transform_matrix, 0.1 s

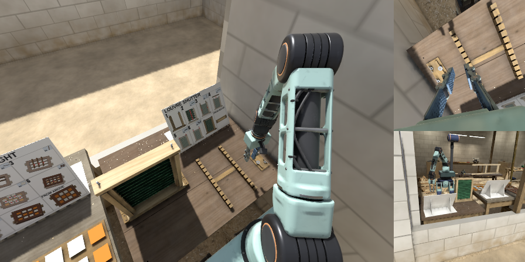R 326 -293 164, -8 -1 -100, 24 97 -3, 29. Base. Camera 112 182 948, 50 -34 -79, -54 -84 1
matrix: -0.969 0.236 -0.077 0.326 0.237 0.971 -0.014 -0.293 0.072 -0.032 -0.997 0.164; gripper: 0.029
base: 0.000 0.000 0.000

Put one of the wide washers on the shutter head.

matrix: -0.989 0.143 -0.043 0.322 0.144 0.990 -0.010 -0.334 0.041 -0.016 -0.999 0.130
